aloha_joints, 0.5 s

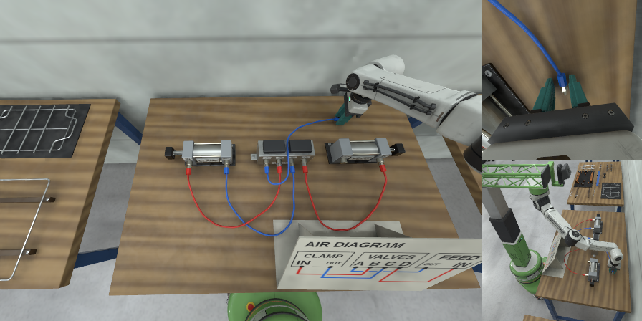R joints 45 71 -110 61 82 -64 119, 913 -211 879, 0 0 -100, 99 -15 0, 30. Torso joints 580. Base. Head 0 69. Camera 498 195 1475, 36 0 -93, 0 -100 0
[0.781, 1.246, -1.916, 1.057, 1.435, -1.121, 2.084, 0.31, 0.580, 0.000, 0.000, 0.000, 0.000, 1.201]

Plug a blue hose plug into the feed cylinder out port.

[0.772, 1.235, -1.914, 1.033, 1.433, -1.115, 2.071, 0.31, 0.580, 0.000, 0.000, 0.000, 0.000, 1.201]
